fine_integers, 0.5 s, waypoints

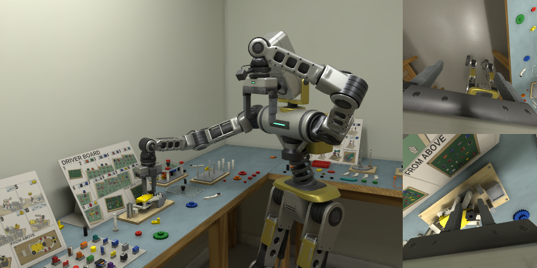R 548 -355 78, 0 -3 -100, -99 -14 0, 33. L 402 233 463, 0 0 -100, 0 -100 0, 110. Base. Camera 1118 1127 629, -49 -85 -19, -87 50 -2
54837,-35470,7837,23543,-20420,358,3316,40236,23295,46302,-31390,-10,-11,11000,0,0,0

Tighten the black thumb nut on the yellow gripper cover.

54845,-33657,7859,30994,-5158,36,3274,40190,23564,46251,-31418,-11,-15,11000,-22,93,34
